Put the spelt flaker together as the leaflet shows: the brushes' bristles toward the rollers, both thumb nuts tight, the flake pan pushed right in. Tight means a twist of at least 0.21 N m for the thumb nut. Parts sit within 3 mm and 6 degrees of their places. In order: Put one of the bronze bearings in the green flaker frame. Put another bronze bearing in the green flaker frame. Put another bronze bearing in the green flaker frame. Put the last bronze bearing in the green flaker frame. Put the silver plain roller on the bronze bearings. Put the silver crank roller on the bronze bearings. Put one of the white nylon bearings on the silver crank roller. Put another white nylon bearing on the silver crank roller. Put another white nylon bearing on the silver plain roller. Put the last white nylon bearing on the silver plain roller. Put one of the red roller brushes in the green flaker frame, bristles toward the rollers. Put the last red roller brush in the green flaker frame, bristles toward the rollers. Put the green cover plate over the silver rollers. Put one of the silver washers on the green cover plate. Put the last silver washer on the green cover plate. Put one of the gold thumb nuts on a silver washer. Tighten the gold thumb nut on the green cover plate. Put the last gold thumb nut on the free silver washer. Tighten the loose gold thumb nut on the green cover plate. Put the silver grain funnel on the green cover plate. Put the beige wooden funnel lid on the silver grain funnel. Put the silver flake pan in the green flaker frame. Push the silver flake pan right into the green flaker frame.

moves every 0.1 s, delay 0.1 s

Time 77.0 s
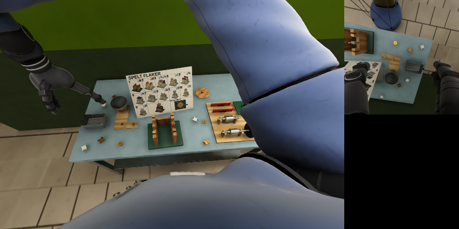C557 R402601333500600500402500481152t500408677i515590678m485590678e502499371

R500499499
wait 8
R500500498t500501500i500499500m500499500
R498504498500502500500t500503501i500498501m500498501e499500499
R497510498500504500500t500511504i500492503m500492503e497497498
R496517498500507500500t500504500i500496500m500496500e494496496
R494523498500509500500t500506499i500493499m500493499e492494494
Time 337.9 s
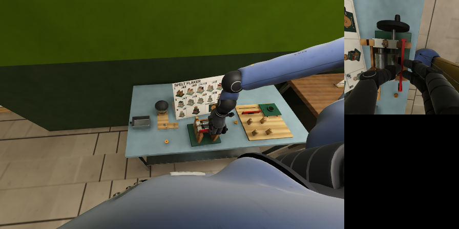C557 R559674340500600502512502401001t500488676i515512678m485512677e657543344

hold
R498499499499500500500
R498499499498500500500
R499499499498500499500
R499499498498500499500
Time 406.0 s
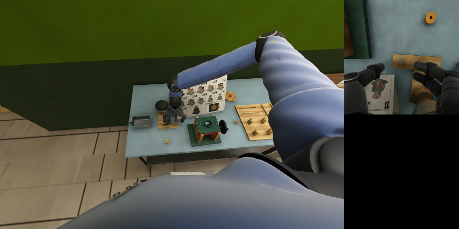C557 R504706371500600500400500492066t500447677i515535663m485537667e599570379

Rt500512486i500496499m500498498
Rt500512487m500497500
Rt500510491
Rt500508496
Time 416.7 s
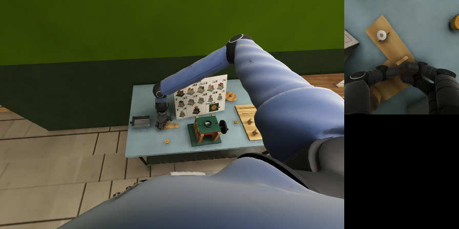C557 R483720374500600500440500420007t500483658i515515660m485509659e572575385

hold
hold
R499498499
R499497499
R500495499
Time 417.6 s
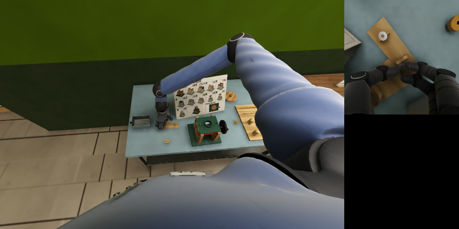C557 R483718373500600501441501420006t500484659i515516661m485509659e573574385

R499495500
hold
R500498499
hold
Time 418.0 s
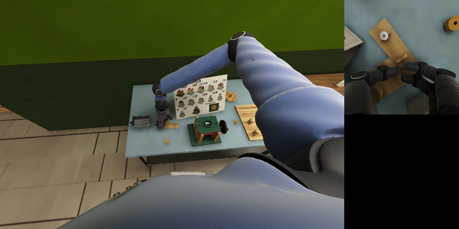C557 R483716373500600500441501420006t500484659i515516661m485509659e573573385

hold
R499498499
R499496499
R500494499
R500493498
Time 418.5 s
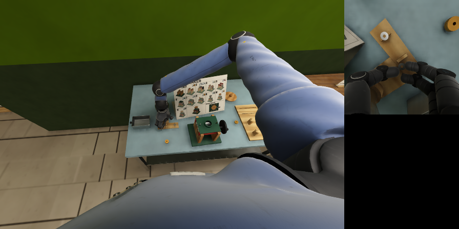C557 R483716373500600501440501420006t500484659i515516661m485509659e573572385

R500491498
R500489498
R500488498
R499487497t500502499i500494497
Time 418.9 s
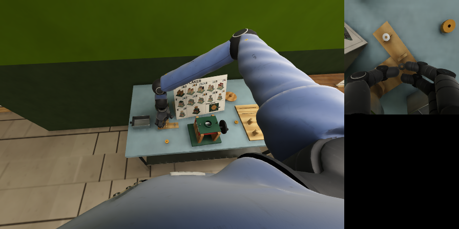C557 R483712373500600501440501420006t500484659i515516661m485509659e574570385

R499485497e503490501
R499483497e503488501
R500481497e505488501
R502481496499500500500e507489501
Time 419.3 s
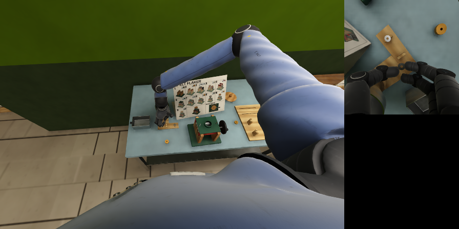C557 R483707372500600501440501420006t500483659i515515661m485509659e575567386

R505482495
R509482494
R512483493
R513484492
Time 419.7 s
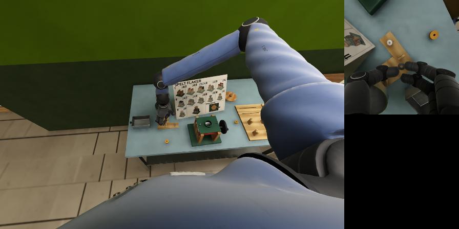C557 R487698370500600500440500420006t500483659i515515661m485509659e579561386

R513483492
R514483493
R513484492
R513484492
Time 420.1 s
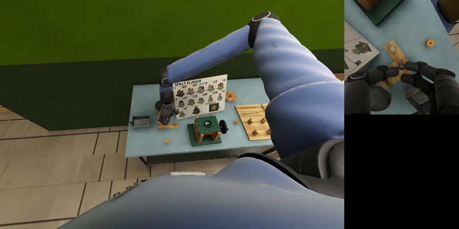C557 R493691368500600500440500420006t500483659i515515661m485509659e586557385

R513484493e516487497
R513484492
R514484492
R514484492
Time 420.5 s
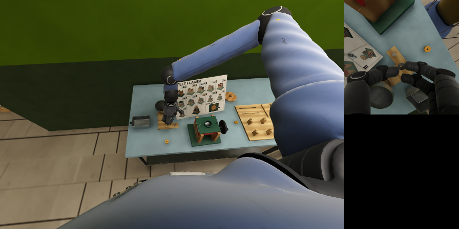C557 R499685365500600500440500420006t500483659i515515661m485509659e592552384

R513483492
R513484492
R513484492
R513484492
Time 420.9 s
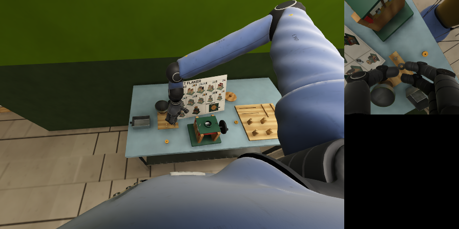C557 R505679362500600500440500420006t500483659i515515661m485509659e599548382

R514486492
R516489492e520491492
R518493493e521493492
R519495493
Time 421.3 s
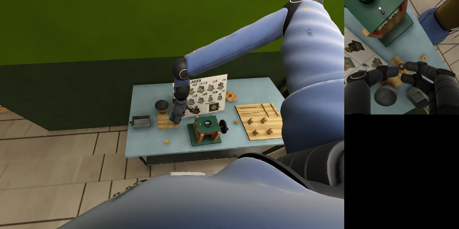C557 R512672359499600500441500420006t500483659i515515661m485509659e606541379

R519496494
R520500492
R520498493
R520498494
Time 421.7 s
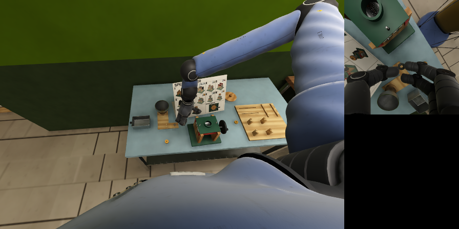C557 R520673356500600500441500420006t500483659i515515661m485509659e615543375

R520498494
R520498493e525498486
R519498494e524498486
R518498494e525499485
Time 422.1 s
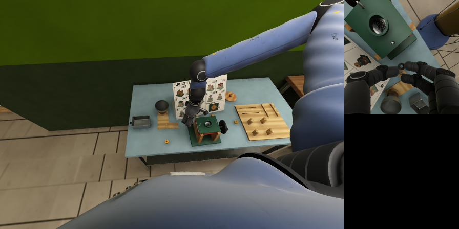C557 R529672354500600500440500420006t500483659i515515661m485509659e625542370

R517498495e523500486
R515500495e520502487
R513500497e518501488
R512504496e516505489
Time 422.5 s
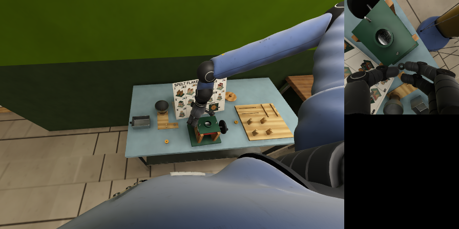C557 R537672353500600500440500420006t500483659i515515661m485509659e633541365

R509502498
R508505497
R506503498
R505502498
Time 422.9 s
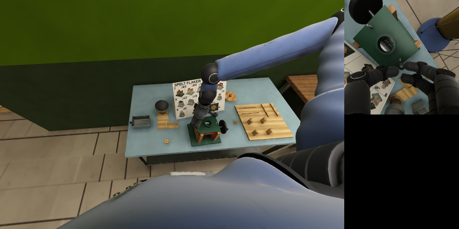C557 R541674352500600500441500420006t500483659i515515661m485509659e637543362

R504501499
R502501499501500500500
hold
hold
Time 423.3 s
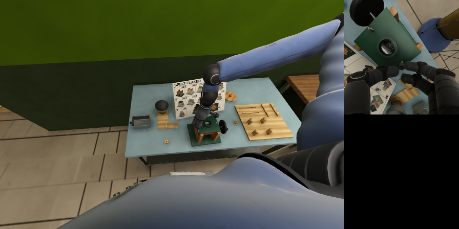C557 R543676352500600500440500420006t500483659i515515661m485509659e639544360

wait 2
R499500498
hold
R499501498
R499501499
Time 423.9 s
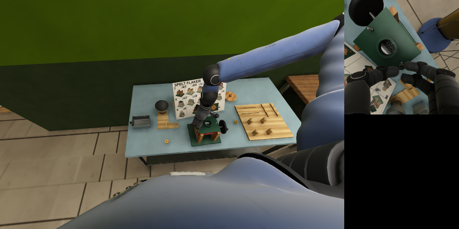C557 R543676352500600500440500420006t500483659i515515661m485509659e639544360

R499501499
R499500499
R499500498
hold
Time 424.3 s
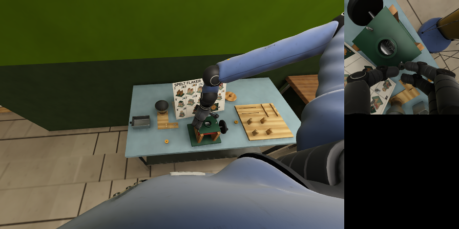C557 R543677352500600500440500420006t500483659i515515661m485509659e639545360

R499499499
hold
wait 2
R500499499
hold
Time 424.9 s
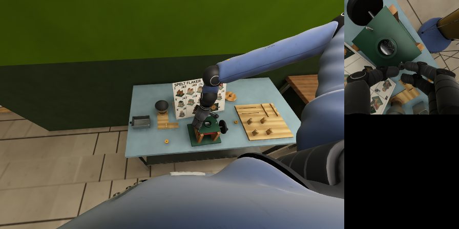C557 R543677352500600500440500420006t500483659i515515661m485509659e639545360

hold
R499500498
hold
R499500499
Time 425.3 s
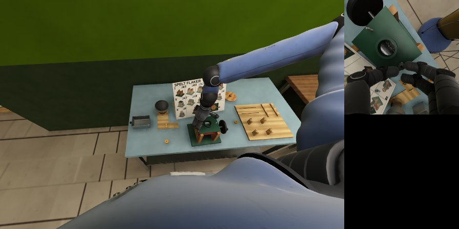C557 R543677352500600500440500420006t500483659i515515661m485509659e639545360

R499500499
R499500499
R499500499
R499500499
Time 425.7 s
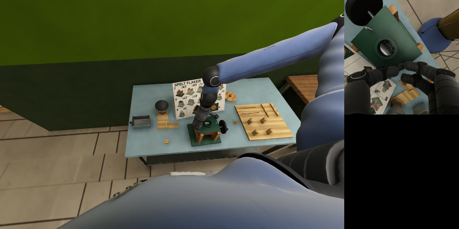C557 R543678352500600500440500420006t500483659i515515661m485509659e639546360

R499500499
R499500499
hold
hold
